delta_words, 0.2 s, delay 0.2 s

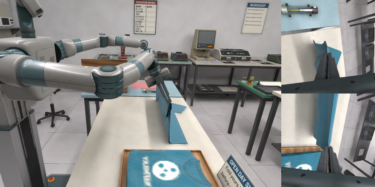R 161 373 903, 47 88 1, 88 -47 2, 4. L 150 372 1546, 47 88 1, 88 -47 1, 4. Base. Camera 651, 1 35 94, 100 -3 0

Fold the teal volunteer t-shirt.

R left 44 down 25 near 1 tipright 1 close 3 L left 45 down 25 tipright 1 close 3
